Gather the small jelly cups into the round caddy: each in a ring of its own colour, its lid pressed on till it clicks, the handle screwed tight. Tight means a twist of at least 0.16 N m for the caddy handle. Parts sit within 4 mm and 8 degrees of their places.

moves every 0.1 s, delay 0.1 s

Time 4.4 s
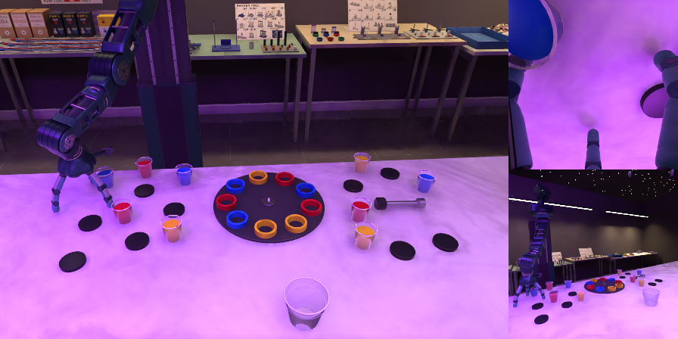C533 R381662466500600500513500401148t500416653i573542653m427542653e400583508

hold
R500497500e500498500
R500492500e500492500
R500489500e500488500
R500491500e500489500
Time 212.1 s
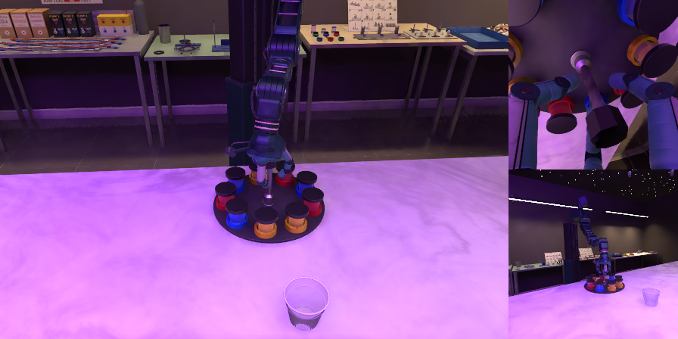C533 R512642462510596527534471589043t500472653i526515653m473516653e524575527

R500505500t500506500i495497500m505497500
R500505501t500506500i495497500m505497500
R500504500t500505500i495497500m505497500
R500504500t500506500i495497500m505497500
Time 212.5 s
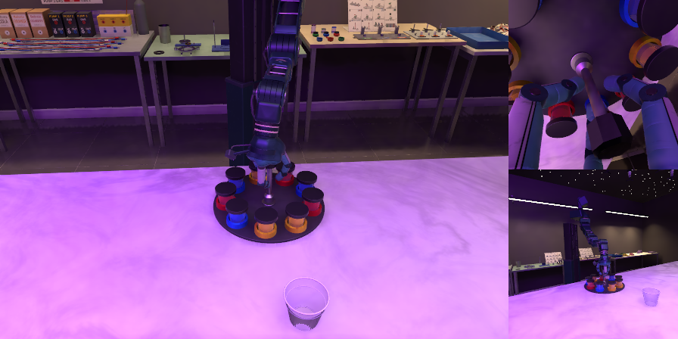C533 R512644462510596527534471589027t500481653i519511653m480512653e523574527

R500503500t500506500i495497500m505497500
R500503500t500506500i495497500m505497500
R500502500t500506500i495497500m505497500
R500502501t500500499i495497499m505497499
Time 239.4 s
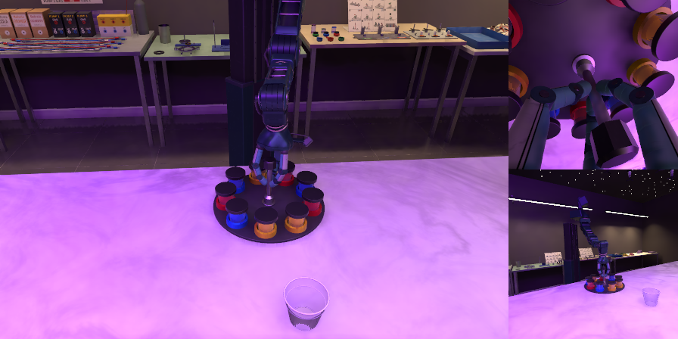C533 R513647463482595476446470422009t500488652i511506652m489506652e524575527

R501500498499559499500
R501500497499559499500
R500500497499560499500
R499499497499560499500
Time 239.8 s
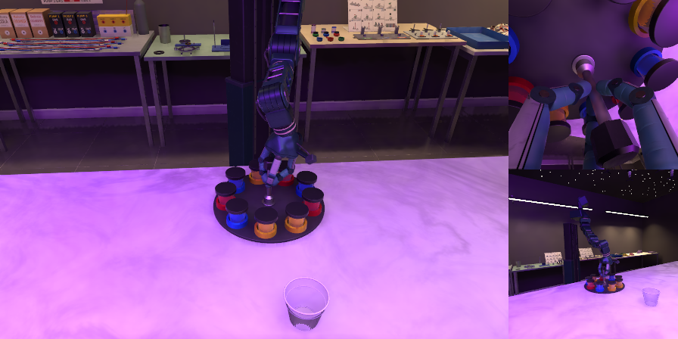C533 R513647463471595495406470482009t500488652i511506652m489506652e524575527

R499499498499560500500
R498500498499560500500
R498500499499559500500
R497499499499560500500
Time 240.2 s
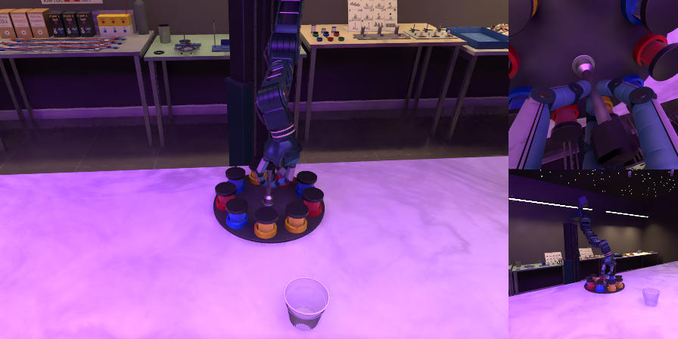C533 R513647462478595520427470561009t500488652i511506652m489506652e524573526

R497499500499560500500
R497499500499556501500
R498499500499535501500
hold
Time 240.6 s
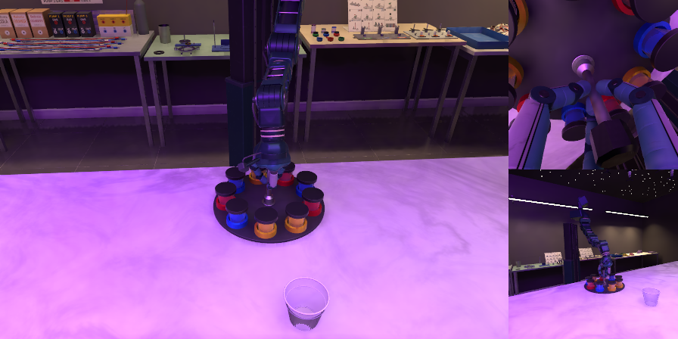C533 R512647462500596529498471596009t500488652i511506652m489506652e523573526

hold
hold
R500499501500498500500t500507497i490494495m509495495
R500499501500497500500t500499500i499500500m501500500
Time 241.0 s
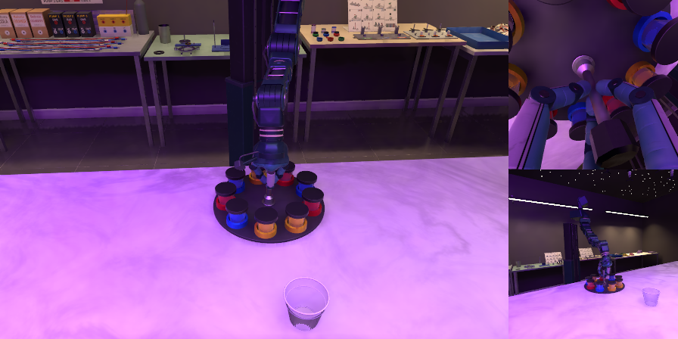C533 R512647462500596529499471596009t500488652i511506652m489506652e523573526

R500499501500494500500i501500500m499500500
R501500501500488500500t500499500i501501500m499501500
R501499501500475500500t500499499i502501499m499501499
R502497501500462500500t500498499i502501499m498501499
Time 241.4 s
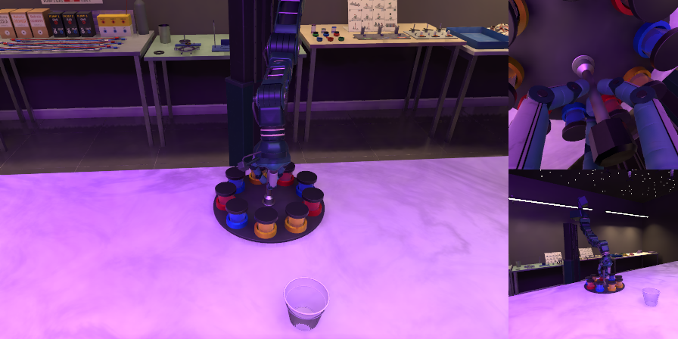C533 R512646462494596528479471593014t500485652i513508653m487508652e523574526

R502494502499455500500t500491500i507504500m493504500
R501491502498454499500t500485500i512507500m488507500
R501488502497455497500t500486501i512507501m488507501
R500487502498455496500t500492500i508505500
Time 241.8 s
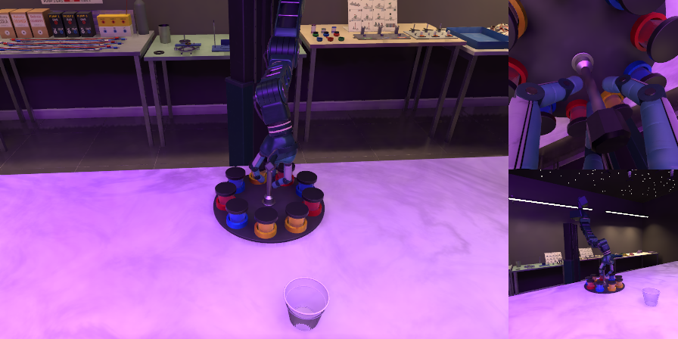C533 R513643463480597516425474560038t500471652i523513652m477513652e523578529

R499487501499454496500
R499486501499454496500
R499485501500455496500
R499485501501458496500
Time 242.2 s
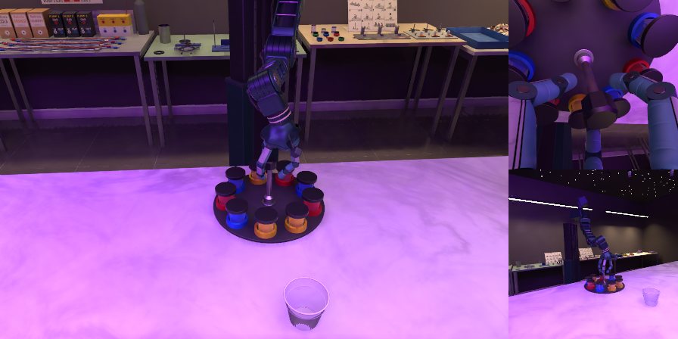C533 R512637463480598499402480499046t500469652i527515652m473515652e521575527

R499484501501470495500
R499485501501484495500
R500491500501494497500
R501497500501498499500
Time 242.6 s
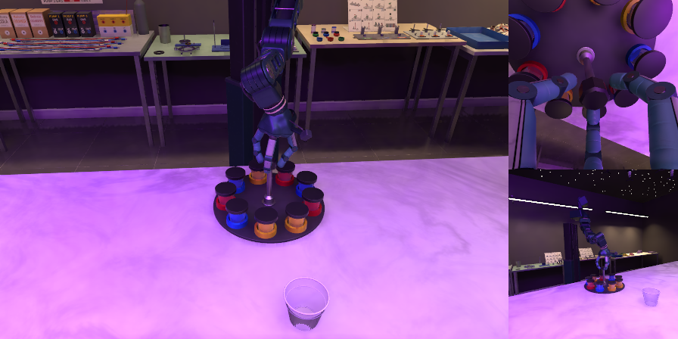C533 R512631463487599495406486470046t500469652i527516652m473515652e519569525

hold
hold
R500500500t500502500i498499500m502499500
Rt500504500i496498500m504497500
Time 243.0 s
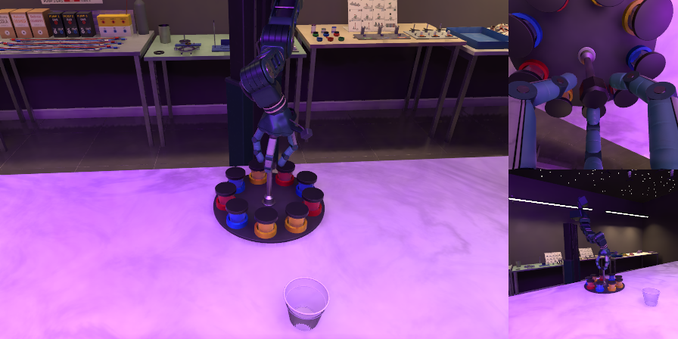C533 R513631463487599496406486469045t500469652i527515652m473515652e518567524

Rt500504500
Rt500504500i496498500m504497500
Rt500504500i496498500m504497500
Rt500504500i496498500m504497500
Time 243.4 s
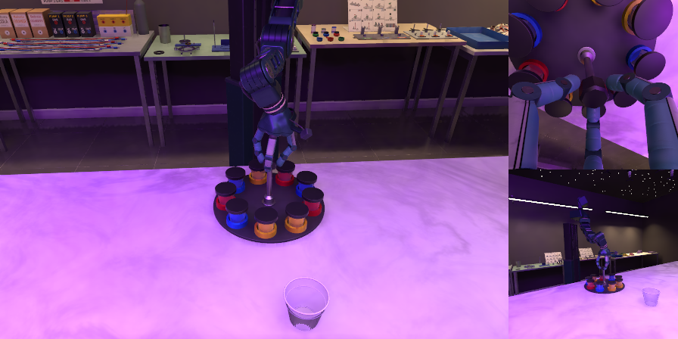C533 R512631463487599496406486469034t500474652i522513652m478513653e518567524

Rt500504500i496498500m501500500
Rt500501500i499499500m502499499
Rt500507497i490494495m511493495
Rt500513494i482490490m519489490
R500500500500501500500t500514494i482490490m520489490
R501499500500508500500
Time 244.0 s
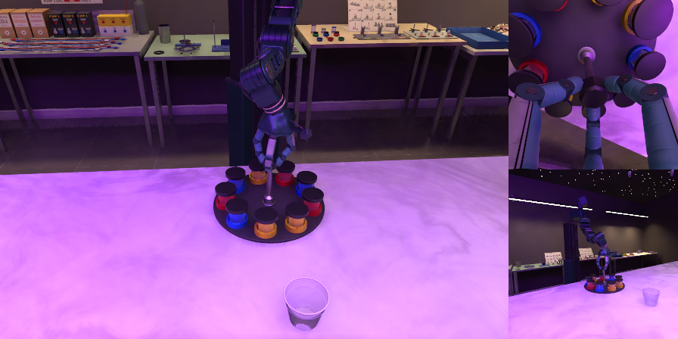C533 R512631463487599496406486469029t500477652i520511652m480511652e518567524

R501500499500517501500
R500500498500527501500
R500499499500536500500
R500499498499540500500
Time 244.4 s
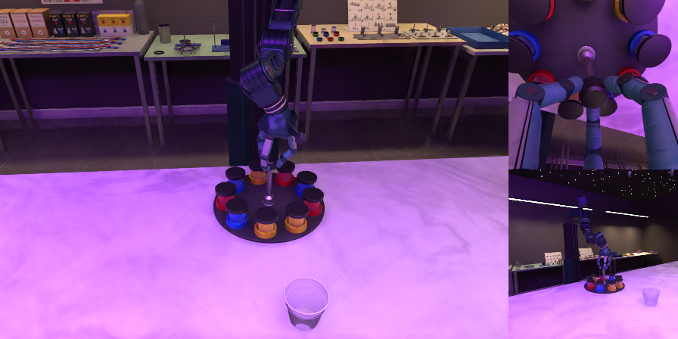C533 R512631463486599501401486499029t500477652i520511652m480511652e519571526

R500500498499541500500
R500499499499541500500
R500499499500541500500t500515493i480489489m521488488
R499500498500540501500t500513494i482490491m519489490
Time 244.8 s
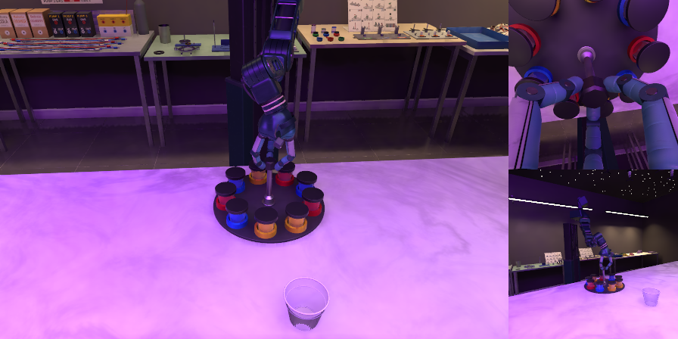C533 R512631463489599508418486556029t500477652i520511652m480511652e520579531

R499500499500540501500t500514494
R499499499499536501500t500515493i479488489m522488488
R499499499499531500500t500517492i476487486m524486486
R499499500500527500500t500517492i475486485m525486485
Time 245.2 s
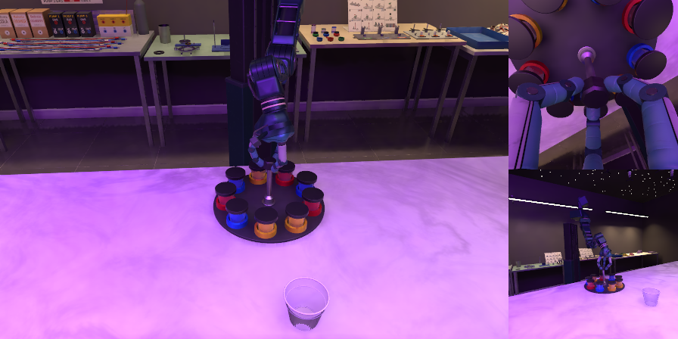C533 R513631462494599513460486590028t500479651i520512652m481511652e522584534

R499500501500525500500i474486485
R500500502500522501500i476487486
R502500501500519501500
R503500501500513500500i479489487
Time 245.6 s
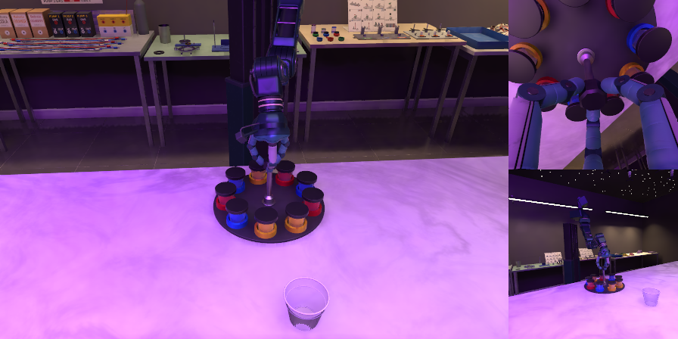C533 R511631462499599513492486599027t500479651i517510651m478513653e523586535

Ri480490488m528484483
Ri480490488
R504500500i479490488
Ri479490488
Rt500512494i484493491m522487488
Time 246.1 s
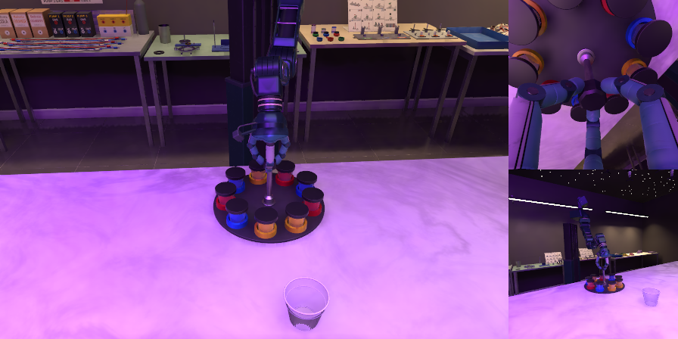C533 R511631462500599513498487599028t500479651i517510651m478513653e524586535

R504499500501502500500t500504498i494497497m508495497
Rt500499500i501500500m499500500
R504498500t500499500
R503496501t500498500i501500500m499501500
R503489502t500498500i500500499m498501500
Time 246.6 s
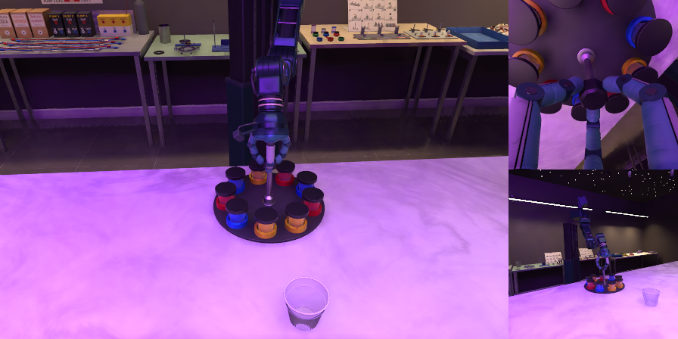C533 R512631462500599514499486599032t500478651i520512652m476514654e524586535

R502479503t500494500i504502499m496503499
R502469507t500488500i510506499m492505499
R503465514t500483501i515509500m489507499
R505472526i513508501m490506500
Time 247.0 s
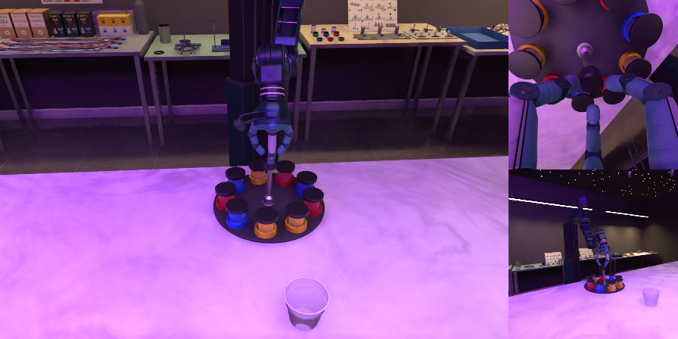C533 R513622463500599513500487599043t500471651i524514651m472516653e524585534

R506482536t500492501
R506490535
R504494527
R502498515
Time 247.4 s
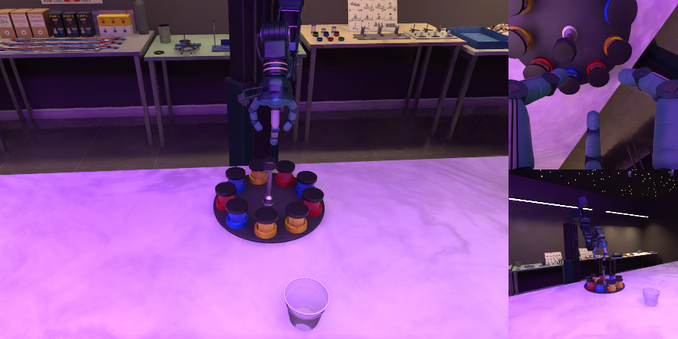C533 R515613477500599513500487599069t500457653i537521652m463522653e525592541

hold
hold
hold
hold
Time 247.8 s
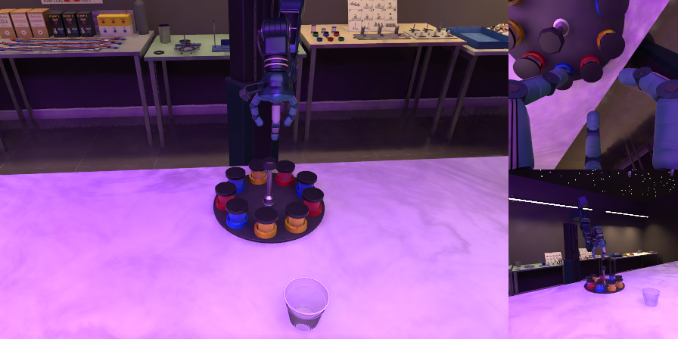C533 R515613480500599514500486599070t500457653i537521652m463522653e525593541

hold
hold
hold
hold
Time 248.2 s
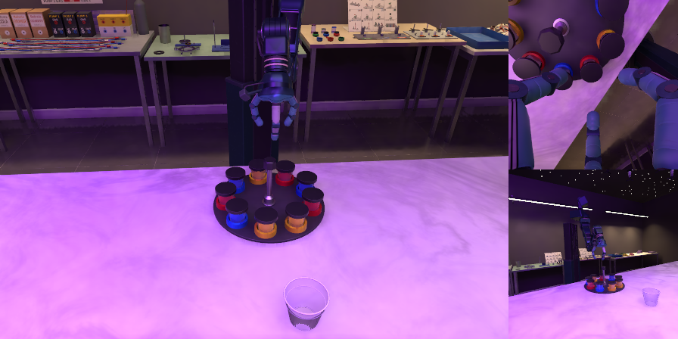C533 R515613480500599514500486599070t500457653i537521652m463522653e525592541

hold
hold
hold
hold
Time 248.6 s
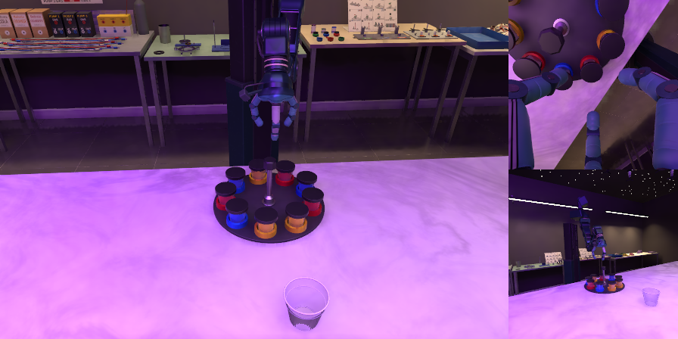C533 R515613480500599514500486599070t500457653i537521652m463522653e525592541

hold
hold
hold
hold
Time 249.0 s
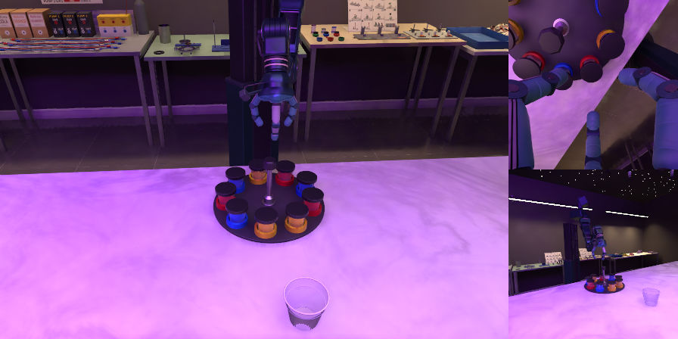C533 R515613480500599514500486599070t500457653i537521652m463522653e525592541

done
